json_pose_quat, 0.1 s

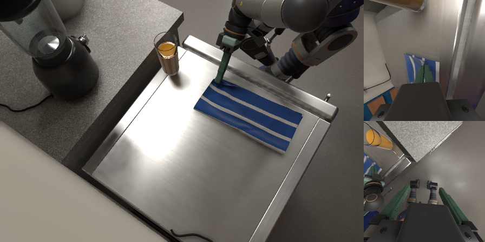R 410 16 256, 0 0 -100, 0 -100 0, 80. L 411 322 28, 43 51 -74, -47 -58 -67, 2. Camera 550 845 941, 0 -41 -91, -98 19 -9
{"right": {"position": [0.410, 0.016, 0.256], "rotation": [0.000, -1.000, 0.000, 0.000], "gripper": 0.080}, "left": {"position": [0.411, 0.322, 0.028], "rotation": [0.336, -0.880, 0.312, -0.124], "gripper": 0.002}}

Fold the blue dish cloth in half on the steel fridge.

{"left": {"position": [0.405, 0.313, 0.031], "rotation": [0.310, -0.891, 0.313, -0.109], "gripper": 0.017}}
